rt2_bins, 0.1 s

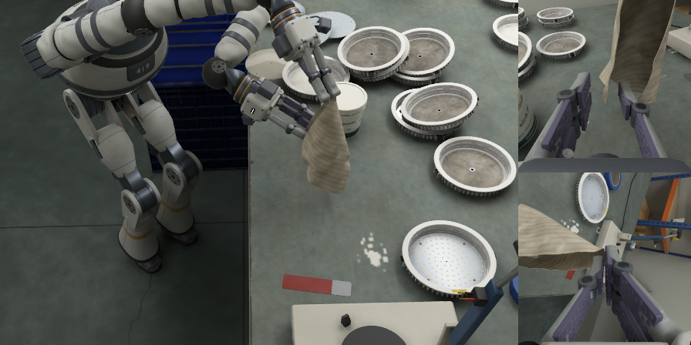R 667 32 1035, 80 -17 -57, 56 -12 82, 1. L 611 54 895, 87 31 -37, 33 -94 0, 34. Camera 1235 -724 1761, -50 50 -71, 72 70 -2

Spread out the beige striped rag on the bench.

0 128 128 128 128 128 128 255 128 128 128 128 128 128 255
